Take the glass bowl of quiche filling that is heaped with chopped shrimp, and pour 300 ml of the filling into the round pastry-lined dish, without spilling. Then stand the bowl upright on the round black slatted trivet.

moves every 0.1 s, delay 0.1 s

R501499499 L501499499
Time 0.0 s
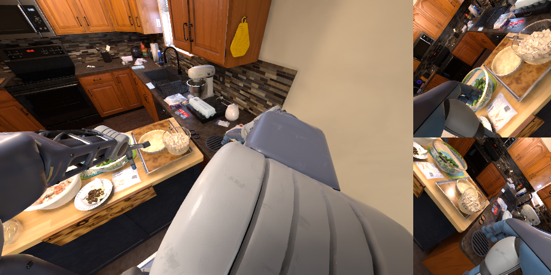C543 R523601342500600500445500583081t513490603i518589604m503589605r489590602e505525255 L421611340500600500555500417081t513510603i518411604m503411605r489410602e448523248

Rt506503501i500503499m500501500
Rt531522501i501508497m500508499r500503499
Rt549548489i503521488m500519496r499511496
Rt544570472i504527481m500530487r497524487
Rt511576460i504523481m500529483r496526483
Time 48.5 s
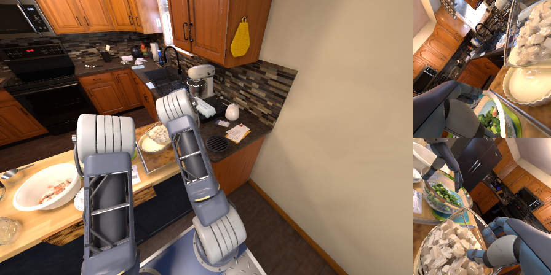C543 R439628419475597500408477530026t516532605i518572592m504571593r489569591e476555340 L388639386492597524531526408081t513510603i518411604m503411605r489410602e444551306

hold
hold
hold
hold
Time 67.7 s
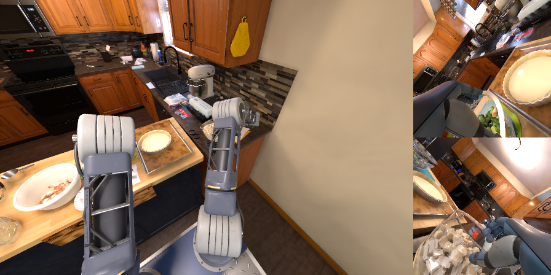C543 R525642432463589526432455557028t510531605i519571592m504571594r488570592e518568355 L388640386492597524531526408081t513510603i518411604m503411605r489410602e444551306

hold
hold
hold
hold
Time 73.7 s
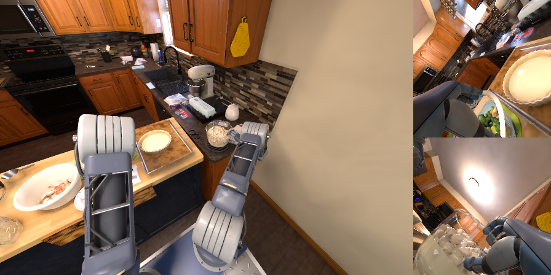C543 R536660418432547556462412529045t514516606i520574591m504571594r489572591e547594356 L388640386492597524531526408081t513510603i518411604m503411605r489410602e444551306

R501501498497500498500t497483497m500501500
Rt494492498i500498500
Rt495500500m500499500
hold
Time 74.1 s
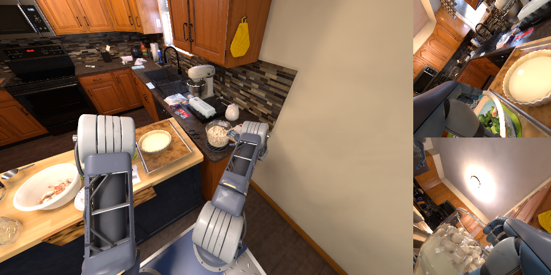C543 R536661418433550555461413531065t513496604i520575591m504572593r489572591e547593356 L388640386492597524531526408081t513510603i518411604m503411605r489410602e444551306

hold
R499500500499500499500t500501500i500498500
R498502501498500498500
R497502501497500497500i500499500
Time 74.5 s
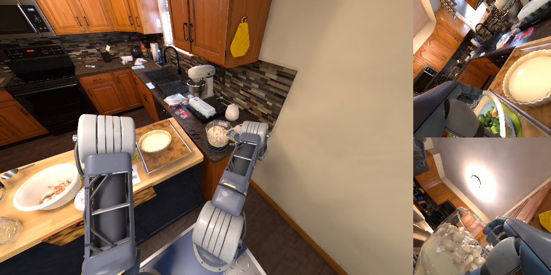C543 R536661418433551554460414532062t511498604i520574591m504571593r489572591e546593356 L388640386492597524531526408081t513510603i518411604m503411605r489410602e444551306

R496502501497501496500t501503500
R497502500497501496500t501505500
R499502499497500496500t501505500
R500501499498500497500t501504500
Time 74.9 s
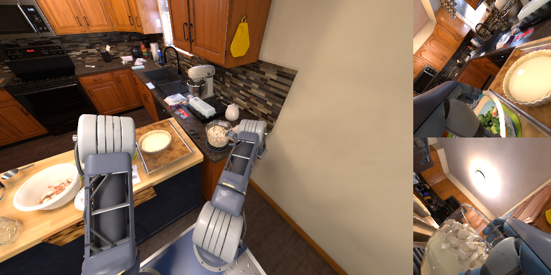C543 R535663419437557552456418537058t512502604i520573591m504571593r489572591e544591356 L388640386492597524531526408081t513510603i518411604m503411605r489410602e444551306

R500500499499500498500
R500500499499500499500t500502500
hold
hold
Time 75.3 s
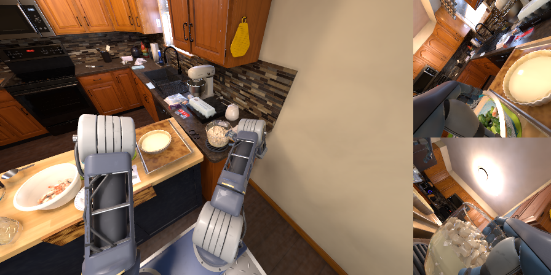C543 R535664419438560551454420538055t512505604i520573591m504571593r489572591e543591357 L388640386492597524531526408081t513510603i518411604m503411605r489410602e444551306

hold
R501500497501500501500
R503501496
R504501496501500501500
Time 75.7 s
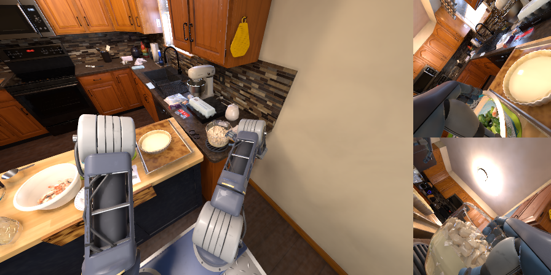C543 R535664419438559551454419538055t512505604i520573591m504571593r489572591e544591357 L388640386492597524531526408081t513510603i518411604m503411605r489410602e444551306

R504501497501500501500
R503501497501500501500
hold
hold
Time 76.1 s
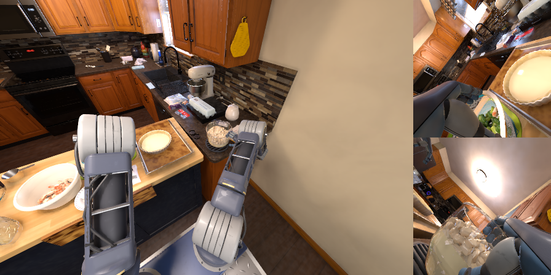C543 R536664418437558551455419537056t512505604i519574591m504571593r489572591e545592356 L388640386492597524531526408081t513510603i518411604m503411605r489410602e444551306

Rt500509500
Rt500523500
Rt500525499
Rt503532492
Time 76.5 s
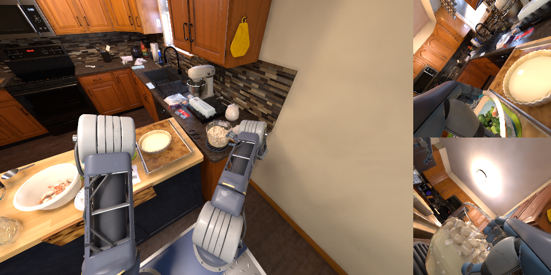C543 R536664418437558551455419537043t512518605i519574591m504571593r489572591e545592356 L388640386492597524531526408081t513510603i518411604m503411605r489410602e444551306

Rt505531488
Rt506528487
Rt506528483
Rt506528481
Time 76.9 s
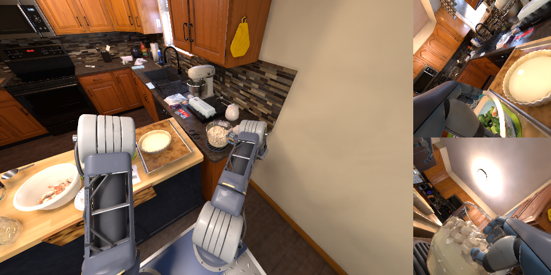C543 R536665418438559551454419537024t514537601i519576591m504571593r489574591e545592356 L388640386492597524531526408081t513510603i518411604m503411605r489410602e444551306

Ri500496500
Rt505525482
Rt504524483
Rt503523484
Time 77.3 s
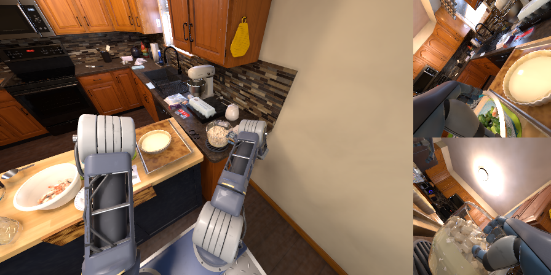C543 R536665418438560551453420538022t515540600i519577591m504571593r489575591e544591356 L388640386492597524531526408081t513510603i518411604m503411605r489410602e444551306

Rt500504498i500499500r500499500
Rt495474505
Rt498473504
Rt501465504r500501500
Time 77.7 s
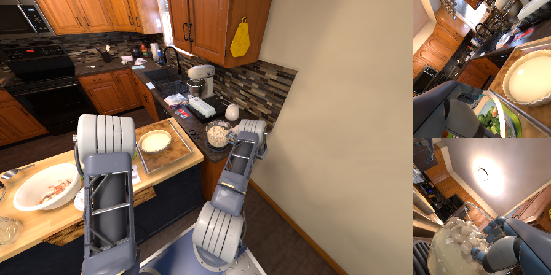C543 R536664418438560551454420538031t513531602i519577591m504571593r489575591e544591356 L388640386492597524531526408081t513510603i518411604m503411605r489410602e444551306

Rt502473500i500501500r500501500
Rt500483500i500501500r499500500
Rr500499500
Rt499498500i500499500
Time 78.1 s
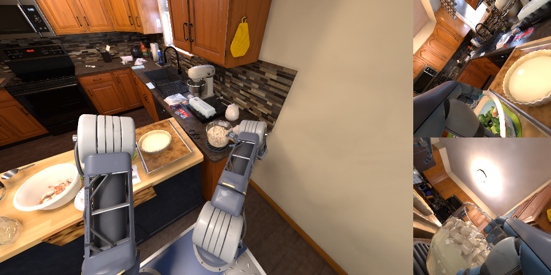C543 R536665418437558551455419537062t514500604i519578591m504571593r489576591e545592356 L388640386492597524531526408081t513510603i518411604m503411605r489410602e444551306

hold
hold
R501498498498500498500
R501496499496500495500
